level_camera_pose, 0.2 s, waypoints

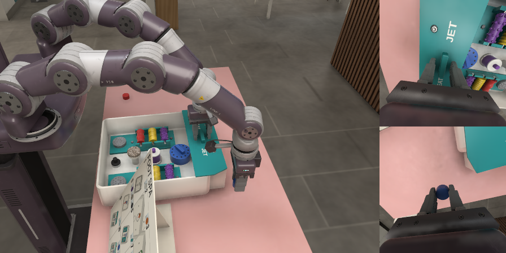R 141 701 562, 0 100 0, -4 -1 100, 31. L 44 736 800, 0 100 0, -99 0 -15, 37. Base. Camera 1637, 0 66 75, 100 0 0
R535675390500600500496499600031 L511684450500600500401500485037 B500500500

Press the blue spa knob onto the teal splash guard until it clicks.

R535675390499600500496499600023 L511684450500600500401500485050
